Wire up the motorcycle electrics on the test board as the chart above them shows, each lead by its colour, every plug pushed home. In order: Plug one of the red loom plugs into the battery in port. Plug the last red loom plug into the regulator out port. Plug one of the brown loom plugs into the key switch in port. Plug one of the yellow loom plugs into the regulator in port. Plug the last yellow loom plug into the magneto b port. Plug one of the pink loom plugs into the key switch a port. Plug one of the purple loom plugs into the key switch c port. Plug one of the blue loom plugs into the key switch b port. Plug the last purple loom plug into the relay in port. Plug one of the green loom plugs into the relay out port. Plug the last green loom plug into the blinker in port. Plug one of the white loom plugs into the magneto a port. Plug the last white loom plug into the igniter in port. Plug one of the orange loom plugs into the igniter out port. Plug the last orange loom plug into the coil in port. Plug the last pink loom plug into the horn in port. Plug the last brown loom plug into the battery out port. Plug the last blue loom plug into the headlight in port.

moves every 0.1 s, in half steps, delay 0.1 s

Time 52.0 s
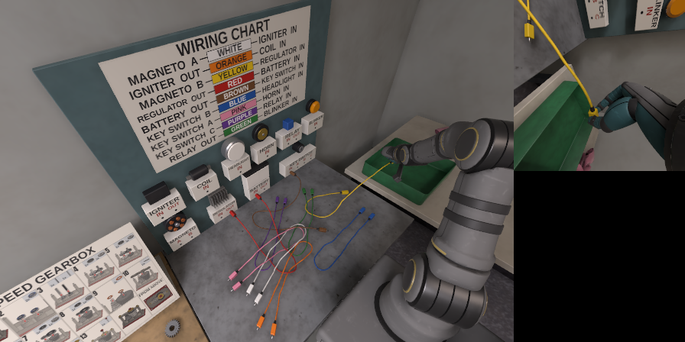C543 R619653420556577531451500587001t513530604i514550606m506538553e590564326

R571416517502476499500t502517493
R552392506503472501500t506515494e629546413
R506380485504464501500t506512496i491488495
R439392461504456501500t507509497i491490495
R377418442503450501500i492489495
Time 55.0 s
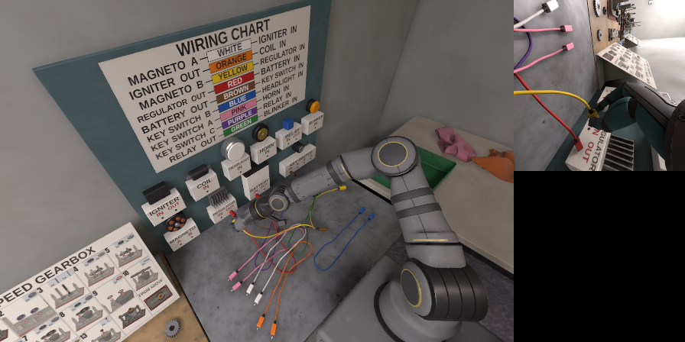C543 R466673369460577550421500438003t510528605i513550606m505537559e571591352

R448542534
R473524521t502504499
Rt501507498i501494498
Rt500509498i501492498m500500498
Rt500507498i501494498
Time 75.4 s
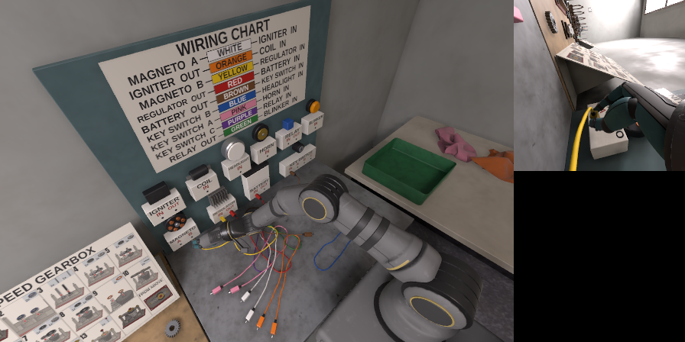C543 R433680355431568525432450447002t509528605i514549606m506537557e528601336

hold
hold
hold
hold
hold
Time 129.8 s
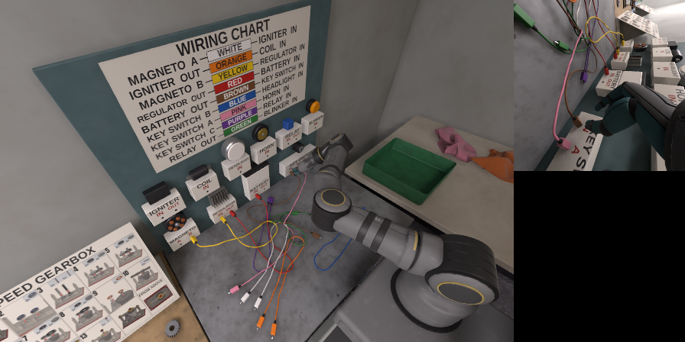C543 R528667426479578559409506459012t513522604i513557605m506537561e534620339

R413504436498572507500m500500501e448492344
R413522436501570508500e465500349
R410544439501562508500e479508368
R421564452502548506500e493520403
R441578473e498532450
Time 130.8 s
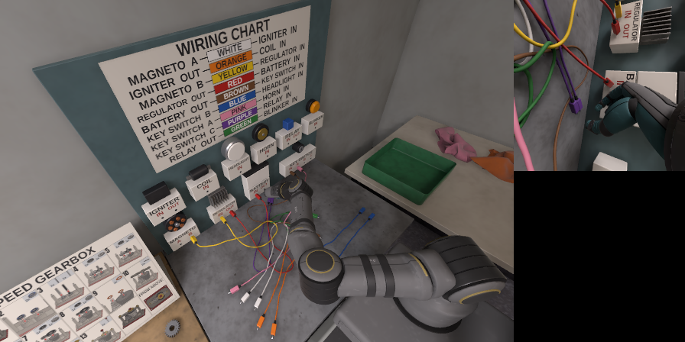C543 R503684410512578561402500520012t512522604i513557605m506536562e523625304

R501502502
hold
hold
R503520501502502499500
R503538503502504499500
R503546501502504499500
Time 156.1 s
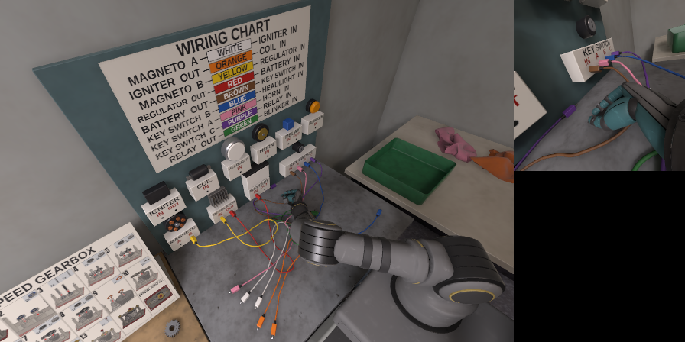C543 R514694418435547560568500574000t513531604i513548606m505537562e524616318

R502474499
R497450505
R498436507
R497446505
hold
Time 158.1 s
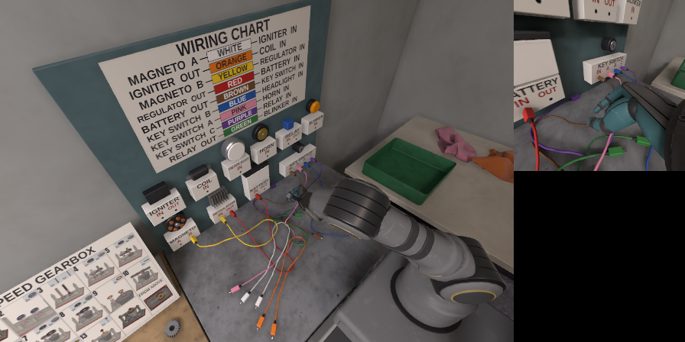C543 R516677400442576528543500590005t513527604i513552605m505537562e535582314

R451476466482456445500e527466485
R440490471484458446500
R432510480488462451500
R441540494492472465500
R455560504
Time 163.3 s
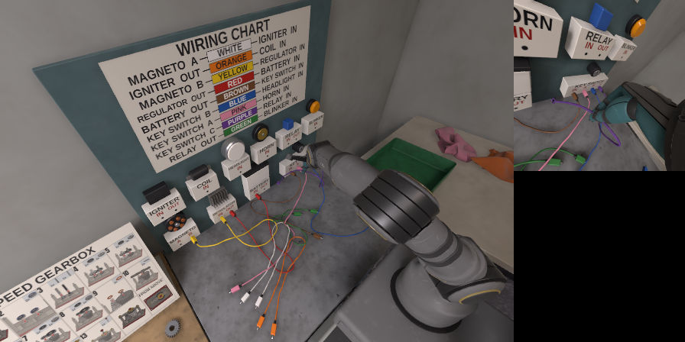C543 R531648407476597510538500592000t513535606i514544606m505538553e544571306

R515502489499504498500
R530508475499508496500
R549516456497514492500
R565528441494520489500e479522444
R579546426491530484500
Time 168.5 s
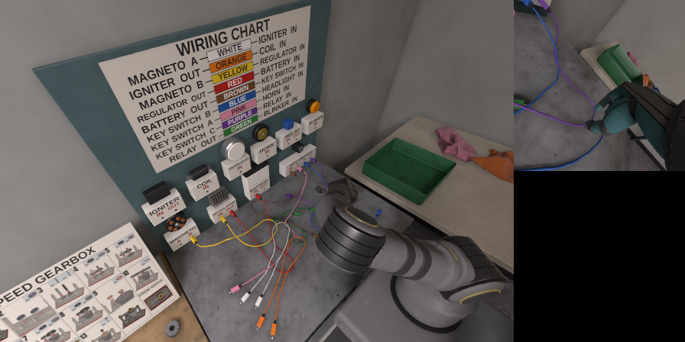C543 R567677386500600500574500567012t513522605i513557605m506536562e530588303

hold
hold
hold
R490498508
R477494514
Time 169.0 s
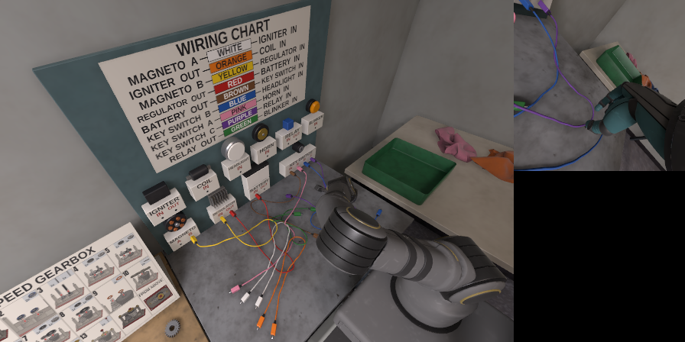C543 R567676386500600500574500567012t513522605i513557605m506536562e530588303

R458490525501498502500
R441488532504498505500
R422484545510494511500
R407482556518490517500
R393482565523488524500
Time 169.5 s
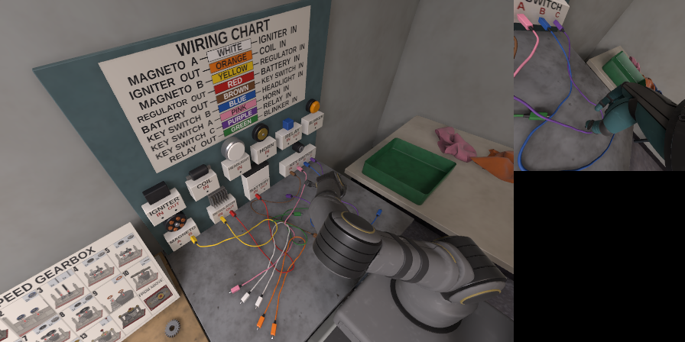C543 R557674392497600503573500568012t513522605i513557605m506536562e529590303

R386484569526486529500
R380488571529484530500
R378496572530484532500
R386514569525486530500
R401534562518488523500
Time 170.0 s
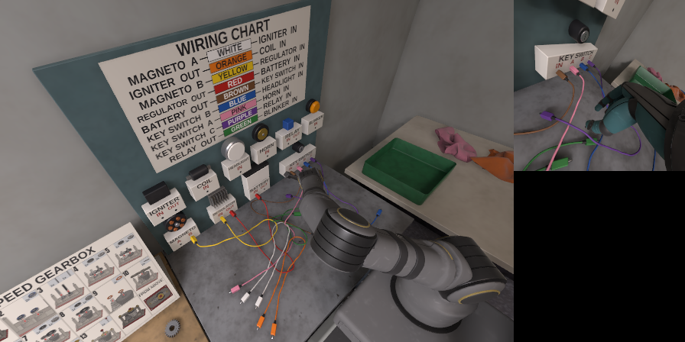C543 R533672407477595520566500575012t513522605i513557605m506536562e529591306

R426552550511492515500
R452562535507496508500
R475558521
R489548512
R496528508
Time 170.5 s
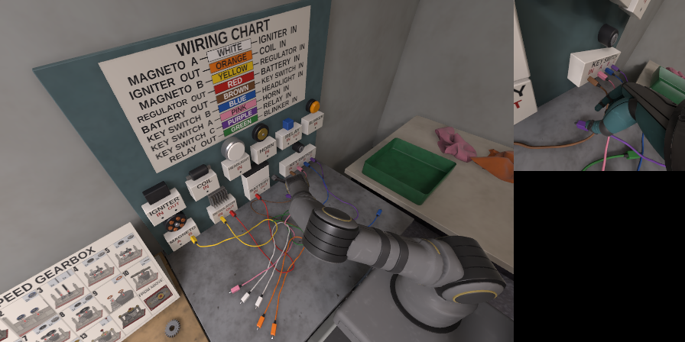C543 R520681415469592525563500578012t513522605i513557605m506536562e526600313

R499514504
hold
hold
hold
R501516502501498502500t500501500
R501530502503498503500t500505499i500495499
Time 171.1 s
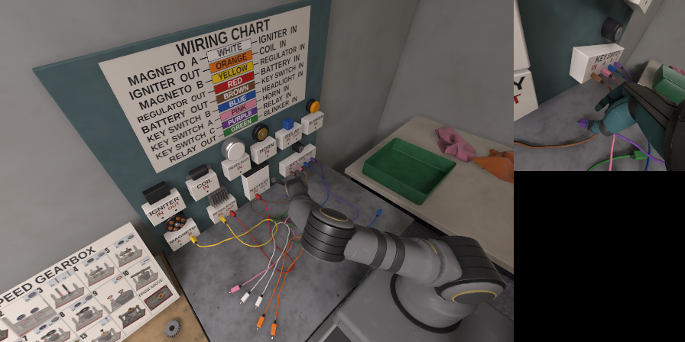C543 R520684416468591526562500578012t513522605i513557605m506536562e526603315

R501538502t500501500i500498500
R502538499t500505499i501495499
R503530501t500499500i500501500
R502526499
R501520502
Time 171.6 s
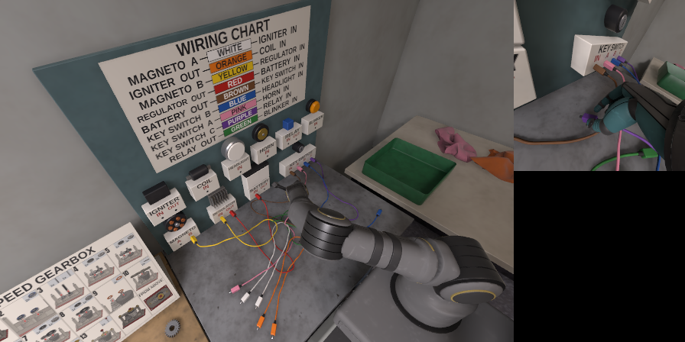C543 R520691416467591526562500579007t513525604i513553605m506536562e525606317

R500516500
R500512500
hold
R503502501
hold
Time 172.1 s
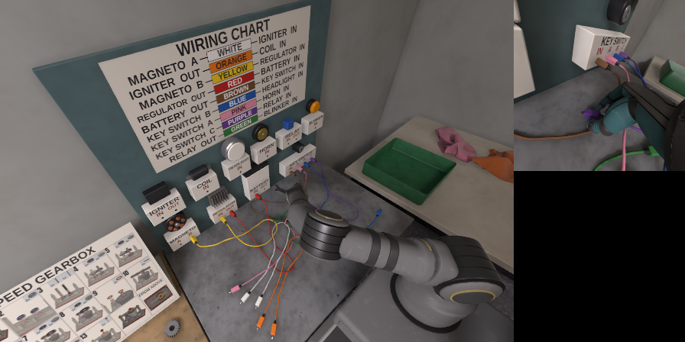C543 R519694416467591527562500579010t513523604i513555605m506536562e525608317

hold
hold
hold
Rt500502500i500499500
Rt500504500i500497500
hold
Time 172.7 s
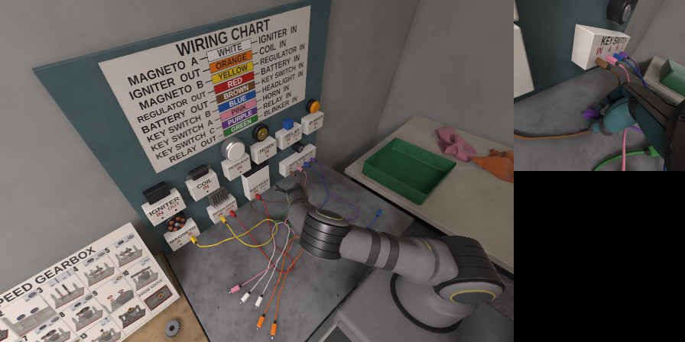C543 R520694416467591527562500579009t513524604i513555605m506536562e525608318

Rt500504500i500497500
Rt500504500i500497500
Ri500497500
Rt500499500i500499500
Rt501510497i502490497m500500499
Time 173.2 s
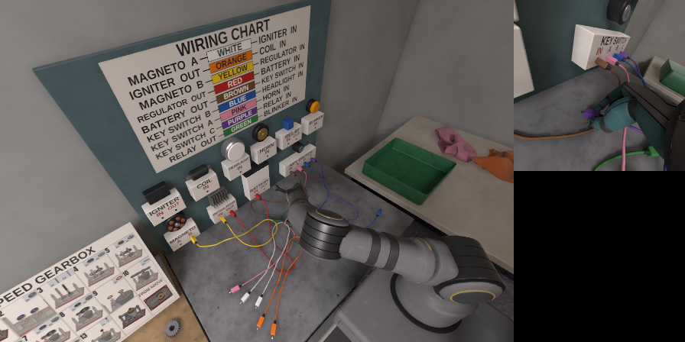C543 R520694416467591527562500579003t513528605i513552605m506536562e525608318

R500498500t502521491i504480491m500500497
R500486500t503529486i505473486
R502468499m500500497
R508444499499500503500m500500497
R516422497498502507500
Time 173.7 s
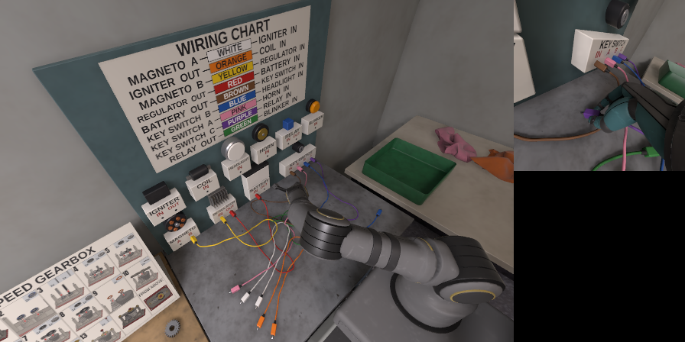C543 R520691416467590527562500579000t513531604i514550605m506537559e525606317

R537400490497508516500m500500497
R558388485494514525500
R580380486492520534500
R590376493490522541500i504475487m500500498
R594372509492526547500
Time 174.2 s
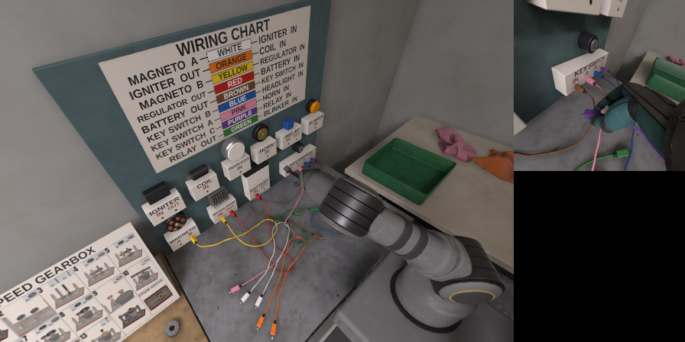C543 R529670414456585527567511573000t511531604i514550605m506537556e534585317

R588368524494526551500t505525488m500500498
R577364536496528552500
R559368539498526551500
R504400530499524547500i504475488m500501499
R446440522499522542500
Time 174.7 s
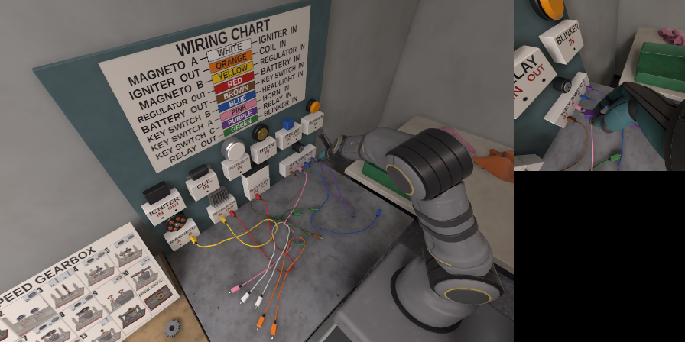C543 R543643419435567535571537560000t511531603i514550605m506537553e558563319

R411478530500516532500e457524504
R409500543501512521500e439542520
R428508549t505523490i504477489e442546528
R448508547t506522490i504478489e456540527
R470504531t505521491i503479490e473526520
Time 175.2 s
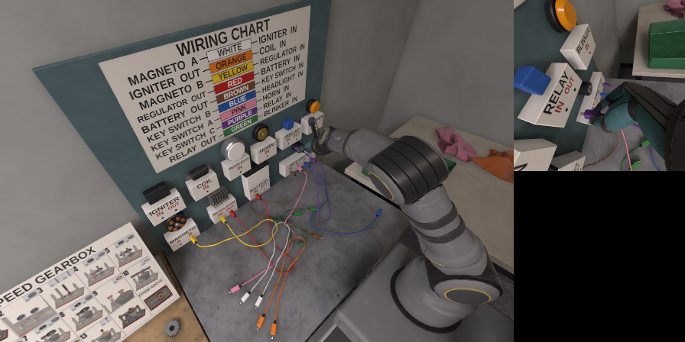C543 R529639426427555542568550553000t511531604i514550605m506538553e553567320

R487502517501500502500e487514511
hold
hold
Rt506521491
hold
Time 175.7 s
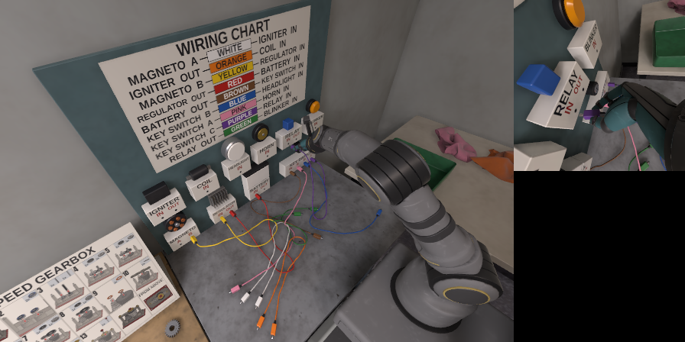C543 R526639429427554542568550553000t510531603i517549605m506538553e549570323

hold
hold
R501498502
Rt508521491i501479490
hold
hold
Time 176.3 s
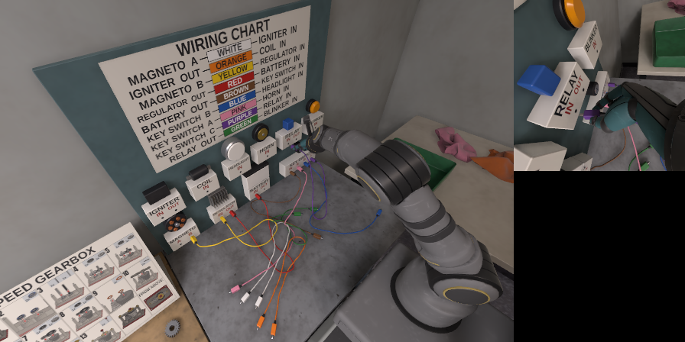C543 R526639429427554542568550553000t511531604i514550605m506538553e549570323

hold
hold
hold
Rt500522490
hold
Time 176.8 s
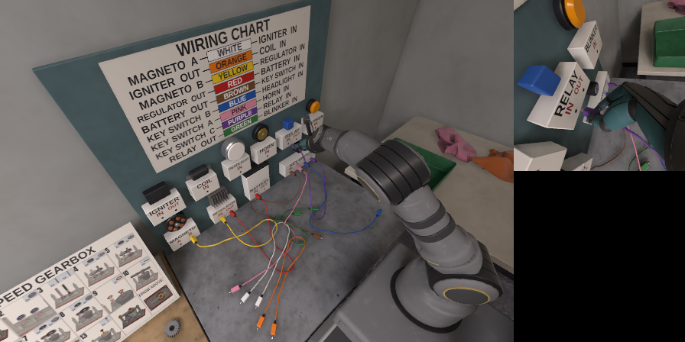C543 R526639430427554542568550553001t516530604i513550605m506538553e549570323

hold
hold
hold
hold
R497500503503494501500
R492500507506488504500t499522490
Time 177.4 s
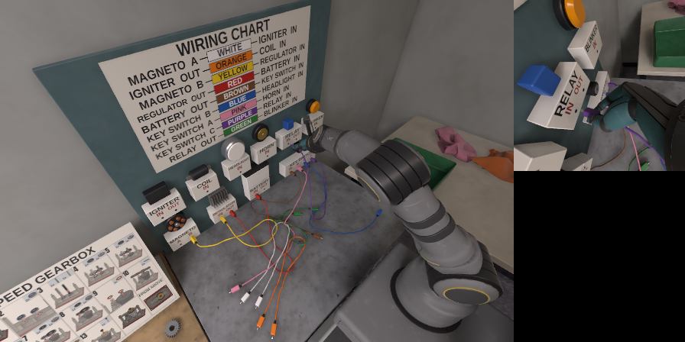C543 R526639430427554542568550553001t515530604i513550605m506538553e549570323

R491500511
R491500511
R491498511
R492500509
R492498509
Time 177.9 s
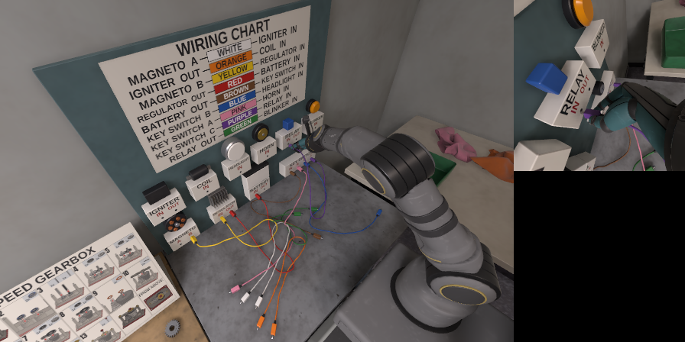C543 R524639431424552540564550558000t512531604i513550605m506538553e552569325

R492498509t503521491
R487496511
R485498513
R484498514t508519492i504479490
R485500513
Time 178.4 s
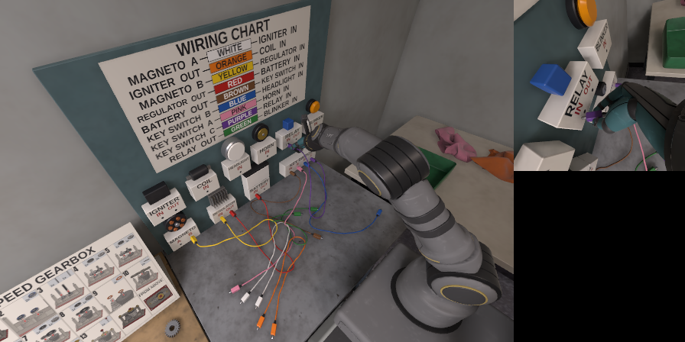C543 R523639433424552540564550558000t504532602i513550605m506538553e551571326

R487500513t513518493
Rt515519493i503480490
Rt517520492
hold
Rt519520492
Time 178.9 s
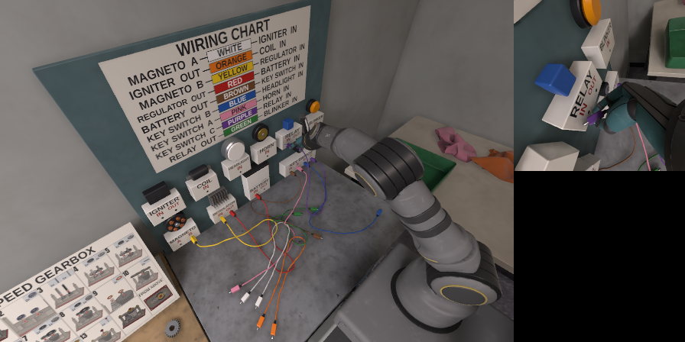C543 R522639434424552539564550558000t501533601i515547604m506538553e550572327

hold
Rt521520492i503483492
hold
R498500501t522520492i503484493
R503500497t522519492i503485493
R508500493t522518493i503486494
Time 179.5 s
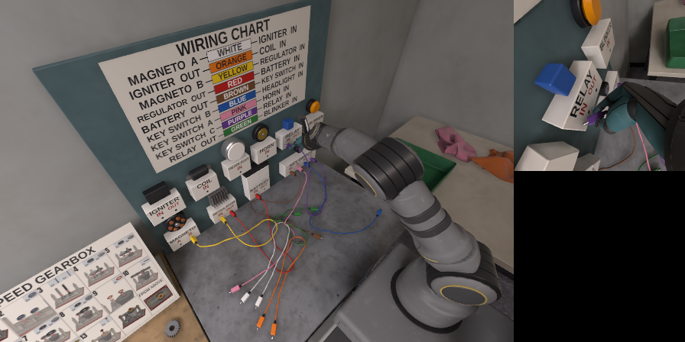C543 R522639434424552539564550558000t501533602i514547604m506538553e550572327

R512500492500502500500t521518493
R514500491499504498500t519518494
R513500489497506499500t516517493i500484492
R513500489497506497500
R513502487497506497500
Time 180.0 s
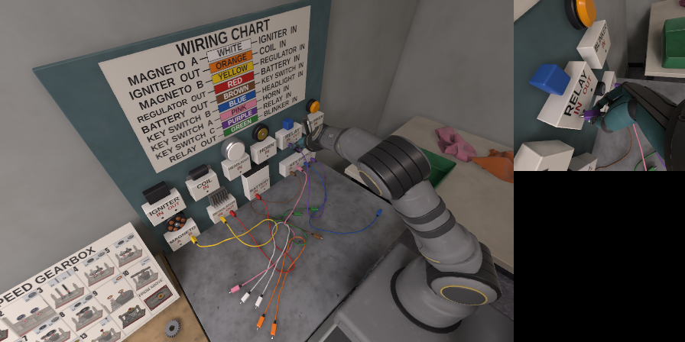C543 R524639432425552540565550557000t511531604i516550605m506538553e551570325

R513502487497506497500t504521491i504481492
R513502487t499524489i505477489
R510500492497504499500t496524489i505476488
Rt495523489i506475487
Rt493521490
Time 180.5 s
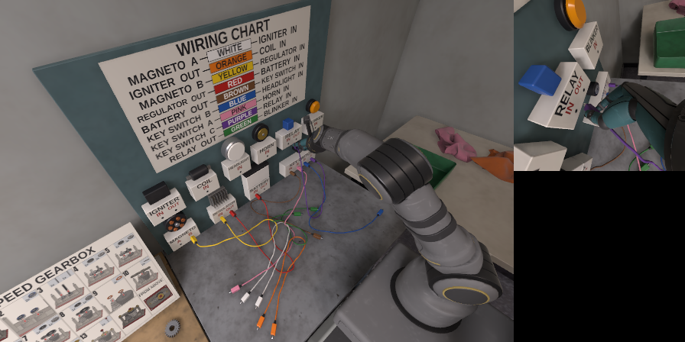C543 R526639429427554542568550554000t524534603i513550605m506538553e550570323

R502500499i505475487
Rt492520491i505476488
hold
Rt491520491
Rt492520491i505477489
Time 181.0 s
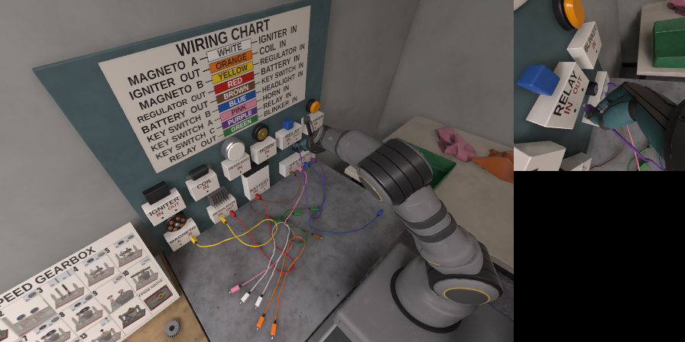C543 R526639429427554542568550554000t522533603i513550605m506538553e550570322

Rt492520491
Rt495520491
Rt497520491i504478490
Rt500520491i504479490
Rt503519492
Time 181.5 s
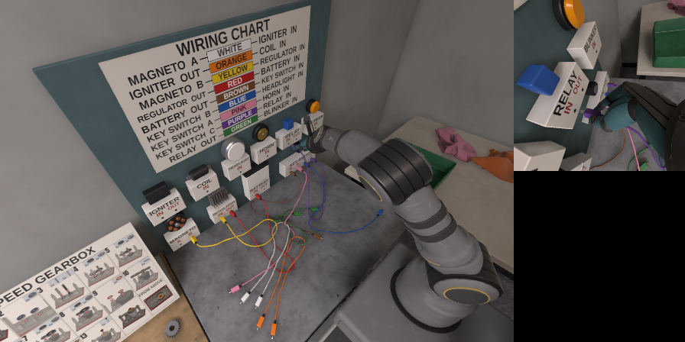C543 R526639429427554542568550554001t511531604i513550605m506538553e550570322

Ri503479491
hold
Rt506521491i503478490
R501500504497504499500t507520492i503479490
R499502509492512494500t507519493i503480491
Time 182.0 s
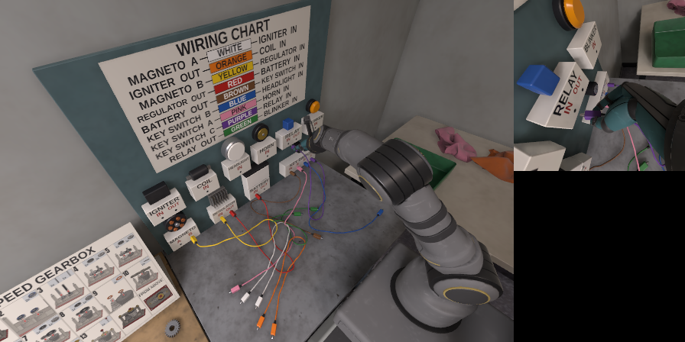C543 R526639429427554542568550554000t509531604i514549605m506538553e550570322

R496502512486522490500t507518493i503481491
R492496507482530485500t506518493i503482492
R491494503482532485500t505518493i503483493
R491494503488524489500i502483492
R490496508t505519492i497482491
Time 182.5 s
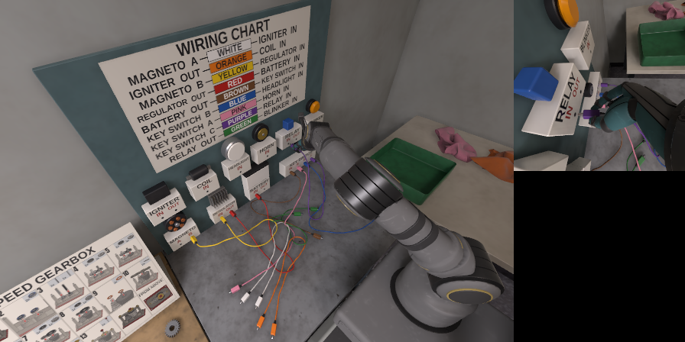C543 R526639430437562546578549539000t510531604i520548605m506538553e540579321

R491498511
R492498513t507520492
R493500511t509521491
hold
hold
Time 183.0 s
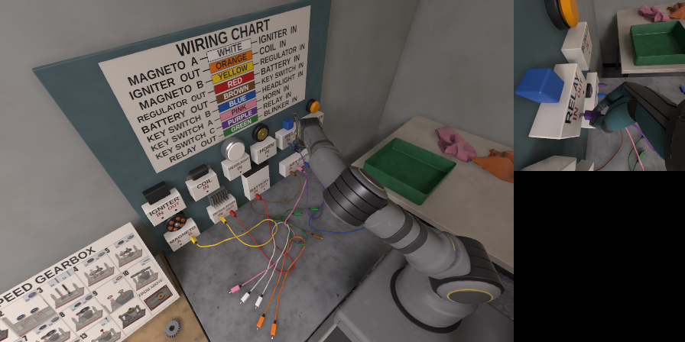C543 R524639432441565548581548533001t509530604i514549605m506538553e537583322

hold
R499498504
R497498505
hold
R496496506
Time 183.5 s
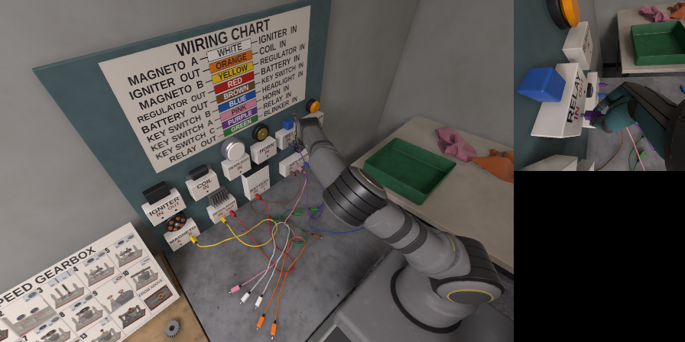C543 R524639432441565548581548533001t509530604i514549605m506538553e537583322

R492496507
R490496509t509522491
R487498513i504480491
R486498515
R485498518t510522490
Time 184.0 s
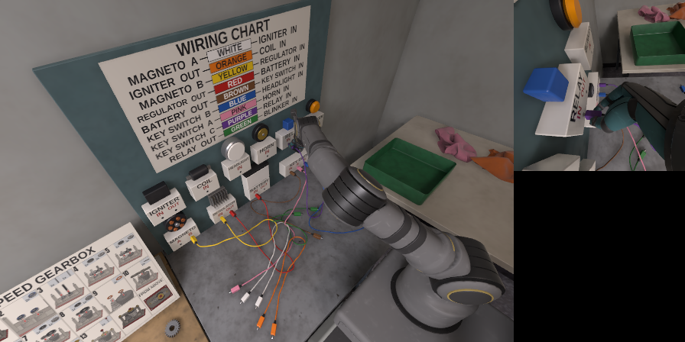C543 R523638433442565548581548533000t509531604i513550605m506538553e536584323

R485500518
R486500515
Rt510520491
Ri505476489
hold
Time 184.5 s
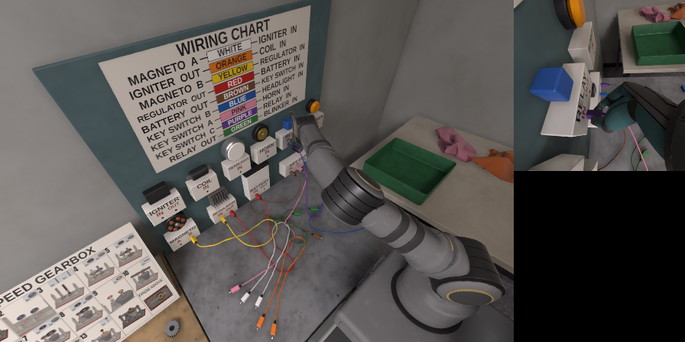C543 R522638434442566548581548533000t509533603i513552605m506538553e536585324

Rt511520491i505475488
hold
R494500508t506511496i502486495
R501500502t499500500i500499500
R507496496t500499500i500501500
R517488488t501498500i500501500
R530482475497504499500t501498500i500502500
R546476462494512496500t501497500i500502500
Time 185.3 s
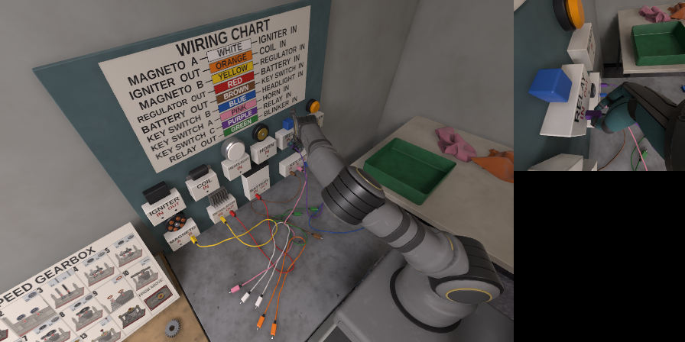C543 R523637433441565548581548533003t508531603i513554606m506538553e537584323

R558484447487526492500t502493501i500504500m500499504
R567496436480542490500t503493501i500502500m500500505
R568512427473554488500t503494501m500500506
R565524422468562487500m500500503
R551524432472554490500
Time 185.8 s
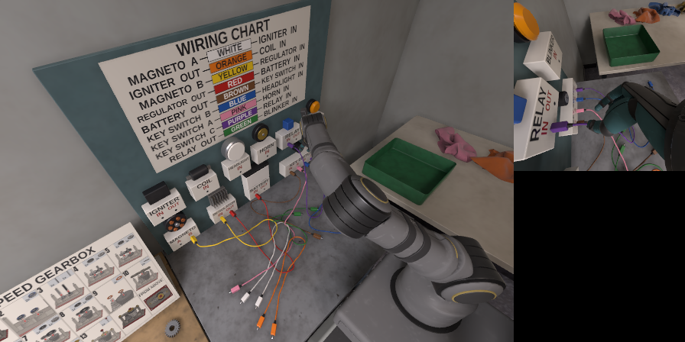C543 R535636421457573552588546508011t511523604i513557606m506537558e535582315

R532518458481536494500m500500502
hold
hold
Rm499500502
hold
